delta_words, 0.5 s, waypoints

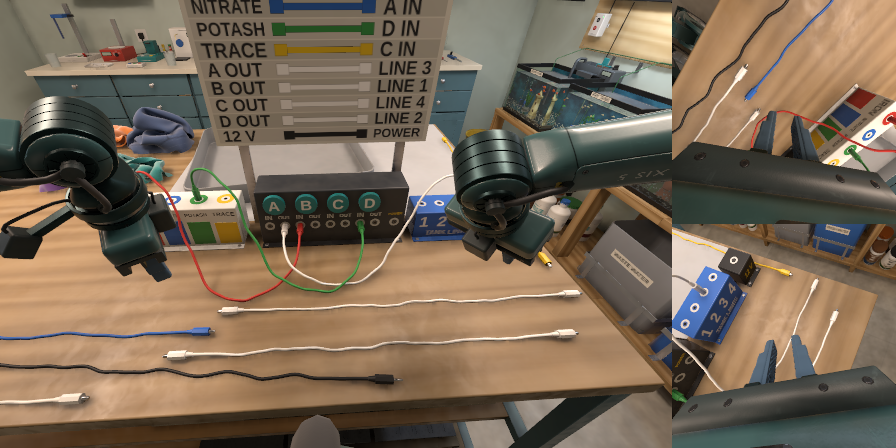R 243 306 321, 47 81 34, 63 -4 -78, 22. L -254 309 294, -10 97 22, -52 -25 82, 22. Base. Camera 1296, 0 62 78, 100 0 0

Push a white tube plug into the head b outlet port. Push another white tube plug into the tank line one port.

R right 96 down 40 near 47 tipaway 3 cw 28 tipright 3 L right 18 down 41 near 51 tipnear 19 cw 19 tipleft 21
